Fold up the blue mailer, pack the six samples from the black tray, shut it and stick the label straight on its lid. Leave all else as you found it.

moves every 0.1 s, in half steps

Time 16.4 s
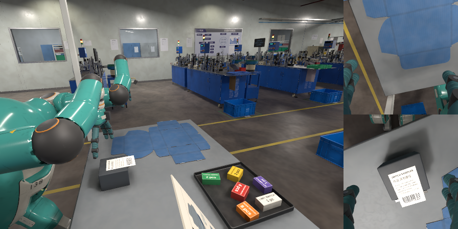C520 R432586403500600500499500600126t500425646i512574647m488574647e442545331 L430571508500600500501500400126t500575645i512426647m488426647e441547442

hold
B498499501
B495495503
B489490507
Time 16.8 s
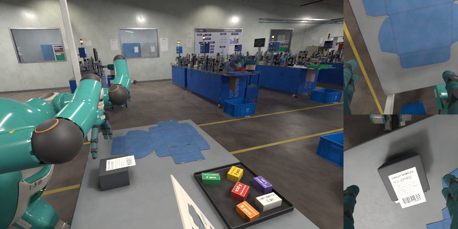C520 R431586403500600500498500600126t500425646i512574647m488574647e442545331 L428572508500600500502500400126t500575645i512426647m488426647e440547442

B483485510
B478480514
B473476516
B469472519
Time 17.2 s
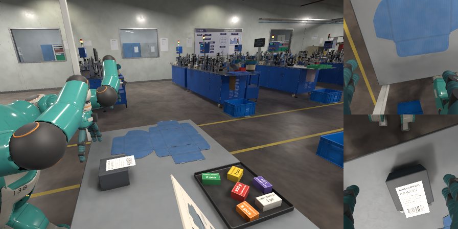C520 R422586398500600500495500600126t500425646i512574647m488574647e435545327 L415572503500600500505500400126t500575645i512426647m488426647e429547438

B466469521
B463466523
B461464525
B460463526
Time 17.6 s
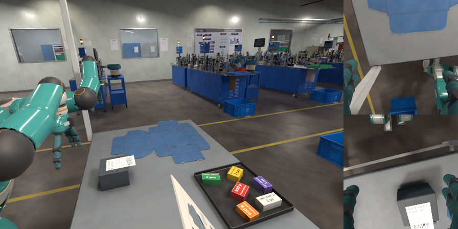C520 R403586388500600500487500599126t500425646i512574647m488574647e424545319 L388572491500600500513500401126t500575645i512426647m488426647e410547429

B459462526
B458462526
B459462525
B460464524
